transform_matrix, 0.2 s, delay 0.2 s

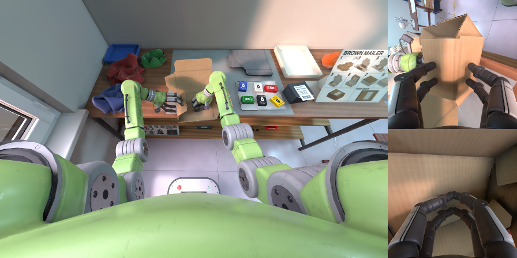R 586 -12 16, -3 42 -91, -9 90 42, 0, tips 19 -3 144, 18 5 146, -18 5 147, -18 -3 146. L 559 98 82, 8 -78 -62, -6 62 -78, 60, tips 18 37 147, 18 -39 147, -18 -38 147, -18 37 146. Base. Head 0 64. Camera 92 1 725, 44 0 -90, 0 -100 0
right matrix: -0.995 -0.093 -0.031 0.586 -0.098 0.901 0.423 -0.012 -0.011 0.424 -0.906 0.016; gripper: 0.000; thumb: 0.019 -0.003 0.144; index: 0.018 0.005 0.146; middle: -0.018 0.005 0.147; ring: -0.018 -0.003 0.146
left matrix: -0.995 -0.058 0.081 0.559 -0.100 0.621 -0.777 0.098 -0.005 -0.781 -0.624 0.082; gripper: 0.060; thumb: 0.018 0.037 0.147; index: 0.018 -0.039 0.147; middle: -0.018 -0.038 0.147; ring: -0.018 0.037 0.146
base: 0.000 0.000 0.000
head: 0.001 1.116

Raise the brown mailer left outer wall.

right matrix: -0.995 -0.089 -0.041 0.584 -0.098 0.902 0.419 -0.011 -0.001 0.421 -0.907 0.005; thumb: 0.019 0.026 0.123; index: 0.018 -0.041 0.106; middle: -0.018 -0.041 0.107; ring: -0.018 0.041 0.107
left matrix: -0.995 -0.068 0.074 0.560 -0.101 0.639 -0.763 0.097 0.004 -0.766 -0.642 0.078; gripper: 0.057; thumb: 0.018 0.037 0.146; index: 0.018 -0.037 0.147; middle: -0.018 -0.035 0.147
